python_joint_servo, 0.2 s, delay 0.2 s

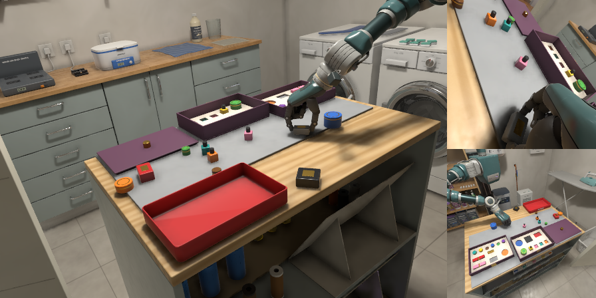R joints 88 68 -119 125 -148 46 -111, 461 -198 30, 1 -1 -100, 97 24 0, 26, tips 15 18 124, 15 74 125, 6 43 70, -10 40 62, -21 39 57. Torso joints 727. Base. Camera 159 695 449, 49 -75 -45, -86 -50 -10
arm.servo_j([1.542, 1.195, -2.074, 2.175, -2.578, 0.796, -1.936])
arm.gripper.move(0.026)
arm.move_thumb(0.015, 0.018, 0.124)
arm.move_index(0.015, 0.074, 0.125)
arm.move_middle(0.006, 0.043, 0.070)
arm.move_ring(-0.010, 0.040, 0.062)
arm.move_little(-0.021, 0.039, 0.057)
torso.move(0.727)
base.move(0.000, 0.000, 0.000)

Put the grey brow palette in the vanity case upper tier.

arm.servo_j([1.587, 1.217, -2.032, 2.202, -2.509, 0.910, -1.878])
arm.gripper.move(0.011)
arm.move_thumb(0.016, 0.029, 0.122)
arm.move_index(0.016, 0.062, 0.123)
arm.move_middle(0.006, 0.043, 0.066)
arm.move_ring(-0.010, 0.040, 0.059)
arm.move_little(-0.021, 0.040, 0.054)
